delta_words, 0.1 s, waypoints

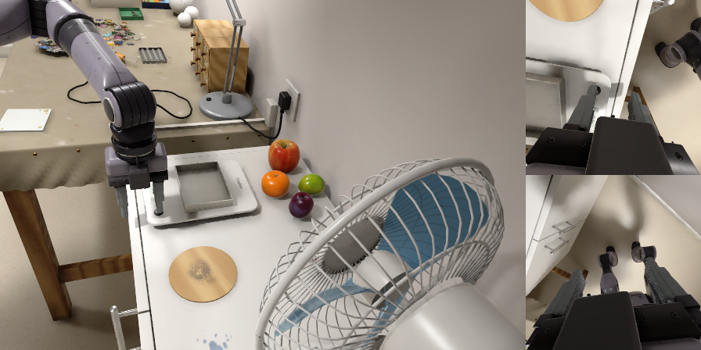R -267 337 130, 0 100 0, -44 0 -90, 94. L -166 509 527, 0 100 0, -95 0 -32, 50. Camera 1351, 7 61 79, 99 -11 0

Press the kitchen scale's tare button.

R right 0 L right 1 down 4 tipnear 1
